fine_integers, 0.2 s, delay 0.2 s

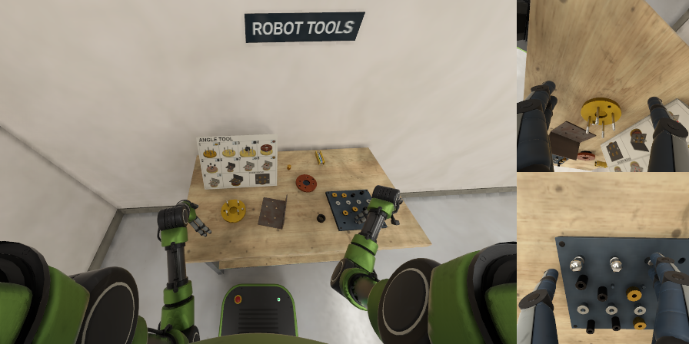R 457 -559 46, 0 0 -100, -17 98 0, 126, tips 0 -75 146, 12 74 147, -12 74 147. L 427 261 98, 13 -22 -97, 86 50 0, 126, tips 0 75 145, 12 -74 147, -12 -74 147. Base. Head 0 52. Camera 108 -1 846, 62 0 -78, 0 -100 0
45670,-55891,4613,2739,-31249,21,12610,0,-7493,14573,1152,7419,14670,-1151,7370,14651,42686,26111,9768,14479,25211,-1888,12610,0,7518,14543,1151,-7408,14653,-1152,-7407,14654,0,0,0,8,9009

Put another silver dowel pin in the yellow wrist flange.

45748,-55798,4260,2701,-31264,60,12610,0,-7561,14509,1152,7410,14677,-1151,7378,14675,42694,26106,9766,14474,25205,-1906,12610,0,7519,14543,1152,-7410,14652,-1152,-7410,14652,1,1,2,-6,9005
